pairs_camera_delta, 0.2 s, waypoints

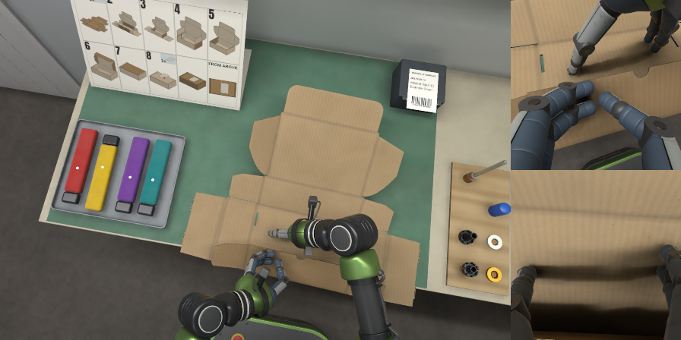R 117 164 975, 0 20 98, 100 7 -1, 126, tips 0 -75 146, 12 74 147, -12 74 146. L 42 216 923, 37 -43 82, 85 51 -13, 2, tips 0 11 145, 12 -10 147, -12 -6 144. Base. Camera 1760, 1 -26 -97

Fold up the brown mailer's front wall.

R: position x=+0 y=+3 z=+4 rotation rx=-0.4 ry=+0.1 rz=-0.2 thumb thumb_x=+0 thumb_y=+1 thumb_z=+1 index index_x=+0 index_y=+1 index_z=+0 middle middle_x=+0 middle_y=-4 middle_z=+2 | L: position x=+3 y=-2 z=+5 rotation rx=+0.1 ry=+0.3 rz=+0.3 grip=+7 index index_x=+0 index_y=-2 index_z=+1 middle middle_x=+0 middle_y=-13 middle_z=+6 | base forward=+0 left=+0 turn_left=+0.0
